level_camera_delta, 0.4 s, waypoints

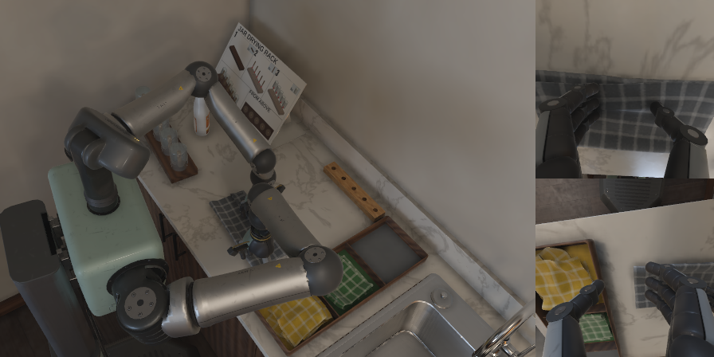R 68 1311 787, -1 100 1, -55 -1 84, 59, tips 0 -39 145, 23 38 147, 0 37 147, -23 37 146. L 69 1396 990, -2 100 2, 55 3 -84, 74, tips 0 46 145, 23 -45 147, 0 -45 147, -23 -45 147. Base. Camera 2320, 6 76 64, 100 -8 0

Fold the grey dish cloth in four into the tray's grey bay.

R499500500500500500501t500500500i500500500m500500500r500500500 L500505500500500500501t500500500i500500500m500499500r500500500 B500500500
